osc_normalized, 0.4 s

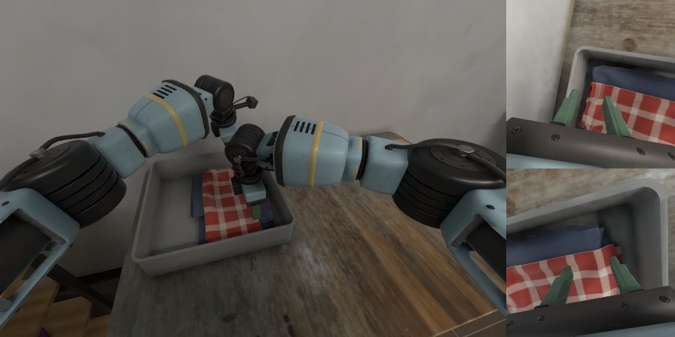R 566 1 839, 8 -6 -99, -97 -25 -7, 60. L 750 55 920, 38 -17 -91, -91 -24 -34, 40. Base. Head 0 40. Camera 216 0 1267, 76 0 -64, 0 -100 0

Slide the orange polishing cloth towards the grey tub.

[0.004, -0.012, 0.040, -0.014, -0.008, 0.020, -0.27, -0.003, -0.004, 0.010, 0.000, 0.004, 0.022, 0.28, 0.000, 0.000, 0.000, 0.000, 0.000]
